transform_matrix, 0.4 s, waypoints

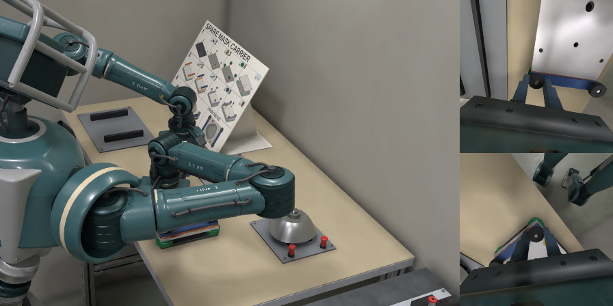R 315 -109 56, 1 0 -100, -62 78 0, 29. L 507 25 59, 0 0 -100, -89 46 0, 28. Base. Camera -584 -1004 1002, 68 54 -50, 65 -76 6
right matrix: -0.783 -0.622 0.007 0.315 -0.622 0.783 0.004 -0.109 -0.008 -0.001 -1.000 0.056; gripper: 0.029
left matrix: -0.458 -0.889 0.000 0.507 -0.889 0.458 -0.001 0.025 0.001 -0.001 -1.000 0.059; gripper: 0.028
base: 0.000 0.000 0.000

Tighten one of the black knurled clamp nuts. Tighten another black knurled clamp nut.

right matrix: -0.957 0.289 0.006 0.317 0.289 0.957 -0.003 -0.111 -0.007 -0.002 -1.000 0.056; gripper: 0.000
left matrix: -0.989 -0.145 -0.001 0.507 -0.145 0.989 0.006 0.025 0.000 0.006 -1.000 0.058; gripper: 0.000
